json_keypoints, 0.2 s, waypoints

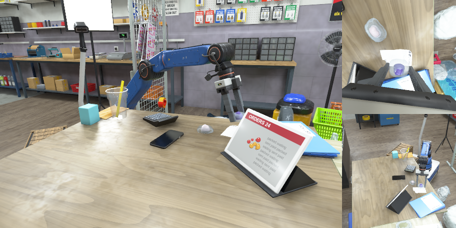R 608 -1018 64, 14 -33 -93, 92 39 0, 69. Camera 18 -1707 387, 36 87 -33, 92 -39 -2
{"arm": {"points": [591.9, -978.2, 175.7, 567.1, -1035.4, 63.8, 649.5, -1000.7, 63.6]}}

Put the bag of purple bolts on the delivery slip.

{"arm": {"points": [591.3, -979.1, 174.4, 570.9, -1033.8, 62.2, 644.3, -1002.9, 62.1]}}
